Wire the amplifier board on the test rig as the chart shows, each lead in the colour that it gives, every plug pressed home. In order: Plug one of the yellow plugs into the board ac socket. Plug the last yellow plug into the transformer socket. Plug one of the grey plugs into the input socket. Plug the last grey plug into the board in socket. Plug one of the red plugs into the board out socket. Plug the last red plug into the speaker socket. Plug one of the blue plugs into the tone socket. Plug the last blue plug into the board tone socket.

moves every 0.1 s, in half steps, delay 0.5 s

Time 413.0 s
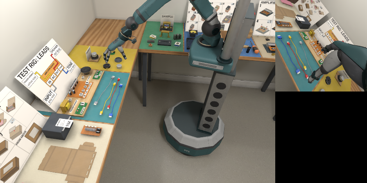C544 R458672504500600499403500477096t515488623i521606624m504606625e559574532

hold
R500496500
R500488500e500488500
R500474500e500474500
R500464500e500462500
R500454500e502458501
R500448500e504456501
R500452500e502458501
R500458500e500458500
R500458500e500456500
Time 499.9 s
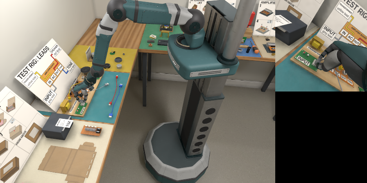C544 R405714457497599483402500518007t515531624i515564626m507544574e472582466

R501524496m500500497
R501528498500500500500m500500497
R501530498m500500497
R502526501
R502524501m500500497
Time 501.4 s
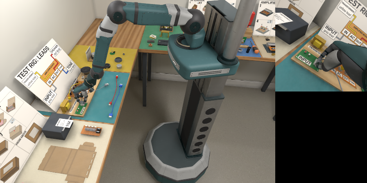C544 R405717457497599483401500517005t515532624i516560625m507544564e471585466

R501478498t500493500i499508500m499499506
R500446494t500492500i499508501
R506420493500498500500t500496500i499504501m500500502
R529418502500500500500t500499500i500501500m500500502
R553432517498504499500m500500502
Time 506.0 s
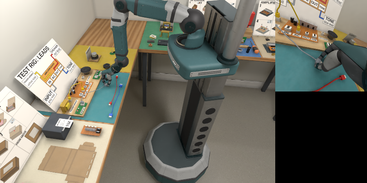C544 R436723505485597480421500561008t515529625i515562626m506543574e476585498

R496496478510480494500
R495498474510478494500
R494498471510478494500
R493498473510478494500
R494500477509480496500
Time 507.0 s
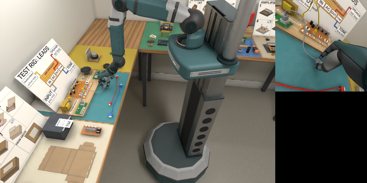C544 R434721497498600493406500534008t515529624i516561626m506544572e475582491

R499506498521470498500
R499502498521468500500
R501500496523468500500
R503502497523468500500
R502502499524470503500
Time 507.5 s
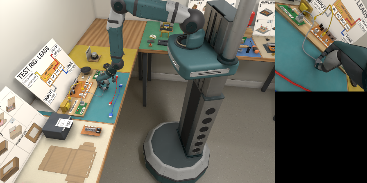C544 R434723494501600505401500515008t515529624i516561626m506544572e474582488

R502502499524472505500
R501502498525472507500
R501502498525472507500
R502502499524474509500
R505502497526474511500t501502500m500500499
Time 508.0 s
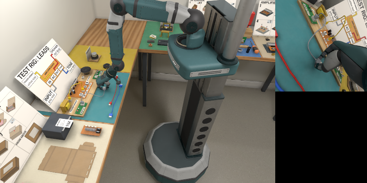C544 R433723494497597526401501486008t515529624i516561626m506543572e473584486

R504504499527474514500
R504504499527476514500
R504506499527480516500
R504506501526480518500
R504506501526482518500
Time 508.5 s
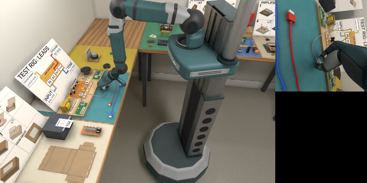C544 R433723494482588545408500461008t515529624i516561626m506543572e472587485

R502506501528484520500
R502506501527486522500
R502506501525488522500
R502504501517492513500t499502499
hold
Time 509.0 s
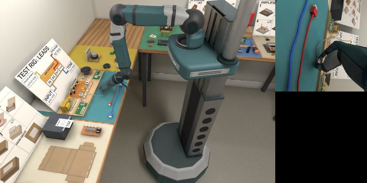C544 R433724495460570559417500443008t516529624i516561626m506544571e471595483

hold
Rt500505499i500496499
Rt501509498i501492498m500500499
R500496500t501512497i502489497m500500497
R500488500498500499500
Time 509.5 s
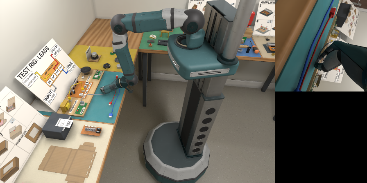C544 R433724495444550566424500435008t516529624i516561626m506544571e471606483

R497470495492502500500m500500497
R491454489484506500500m500500497
R484454477474508497500m500500497
R477460464466508497500
R474464459464510496500m500500497
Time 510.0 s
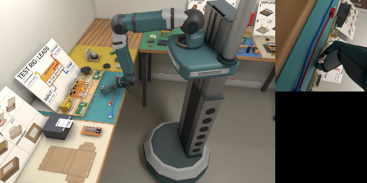C544 R433724495444550566424500435007t516530624i516560626m506544569e471606482

R473464457464510494500
R473466457464510494500
R470468458464512494500m500501499
R470470460464514494500
R467472464465514492500
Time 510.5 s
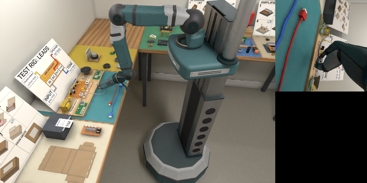C544 R430714489449564557420488441007t516530624i516560626m506544566e471593480

R464476471465516492500
R464478480467518493500
R462482487469520493500
R457484492469520493500
R452486499471522494500
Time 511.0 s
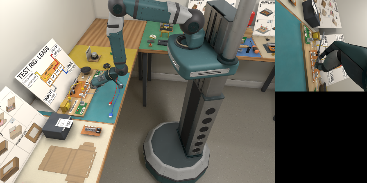C544 R422706478458583537413476457007t515530624i516560626m506545563e472580474

R449488504471524494500
R449492511471524494500
R451496513473524494500i501489496
R455508512473524494500
R463520513474524495500
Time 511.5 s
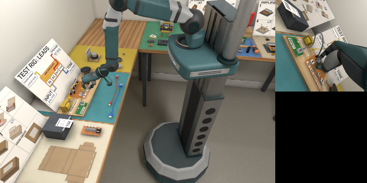C544 R412701473469593517406472481007t515530624i516560626m506545563e474574472

R482540512484516498500
R501556511
R504546507500502500500
R500526506
R499510504
